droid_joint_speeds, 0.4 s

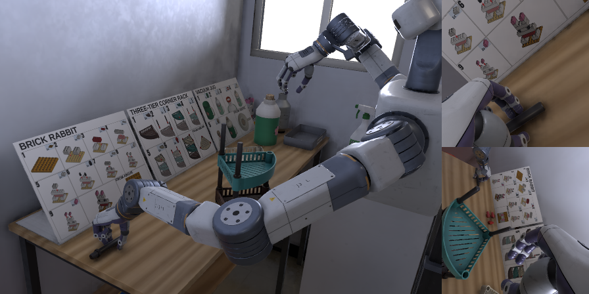R joints 123 47 -79 132 91 -84 38, 401 -111 413, 25 -24 -94, 71 70 1, 30, tips 15 24 124, 24 69 125, 7 69 125, -10 41 66, -21 39 60. L joints 53 47 -61 69 51 -46 24, 689 377 16, 4 3 -100, -100 1 -4, 28, tips 15 -25 124, 23 -68 125, 6 -68 126, -10 -40 66, -21 -39 59. Torso joints 732. Camera 32 1022 659, 44 -82 -36, -87 -49 6

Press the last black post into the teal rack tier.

[0.00, 0.00, 0.00, -0.01, 0.00, 0.00, 0.00, 0.69, 0.000, 0.000, 0.000, 0.000, 0.000, 0.000, 0.000, 0.000, 0.000, 0.000, 0.000, 0.000, 0.000, 0.000, 0.000, 0.00, 0.00, 0.00, -0.01, 0.00, 0.00, 0.00, 0.81, 0.000, -0.012, 0.000, 0.000, 0.010, 0.000, 0.003, 0.016, 0.000, 0.000, 0.000, 0.000, 0.000, 0.000, 0.000, 0.000]
